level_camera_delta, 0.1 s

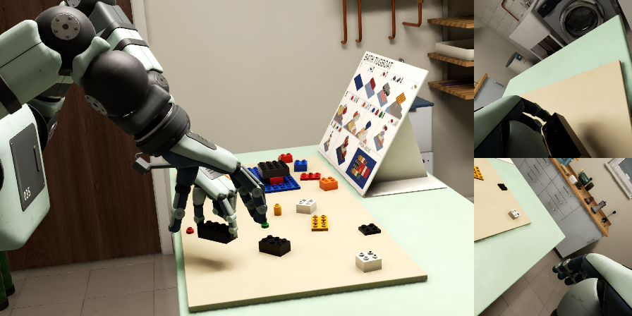R -49 276 736, 0 100 0, 97 0 23, 81, tips 13 -10 103, 18 89 104, 3 89 105, -11 90 102. L -69 416 1052, 0 100 0, -79 0 62, 40, tips 13 -4 105, 12 -74 105, 5 -38 53, -8 -35 48. Base. Camera 490, -2 27 96, 100 8 0

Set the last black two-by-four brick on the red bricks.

R500500500 L501490508500499500485t501480499i501520499m500500499r500499499 B500500500
